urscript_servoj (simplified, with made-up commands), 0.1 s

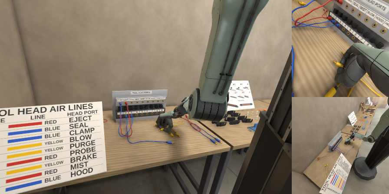R joints 74 3 73 38 -62 -63, 318 -360 -5, 6 14 -99, 93 -38 0, 3, tips 22 40 127, 24 72 129, 8 51 86, -13 49 76. Torso joints 830. Base. Camera 103 386 491, 41 -85 -32, -89 -45 6
servoj([1.2947, 0.0504, 1.2672, 0.6714, -1.0898, -1.1049])
rq_move(249)
set_thumb([0.022, 0.040, 0.127])
set_index([0.024, 0.072, 0.129])
set_middle([0.008, 0.051, 0.086])
set_ring([-0.013, 0.049, 0.076])
set_torso([0.830])
set_base([0.000, 0.000, 0.0000])

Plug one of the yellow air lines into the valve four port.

servoj([1.2955, 0.0463, 1.2836, 0.6690, -1.0988, -1.0975])
rq_move(254)
set_thumb([0.023, 0.042, 0.126])
set_index([0.025, 0.070, 0.128])
set_middle([0.008, 0.051, 0.082])
set_ring([-0.013, 0.049, 0.073])
set_base([0.000, 0.000, 0.0001])
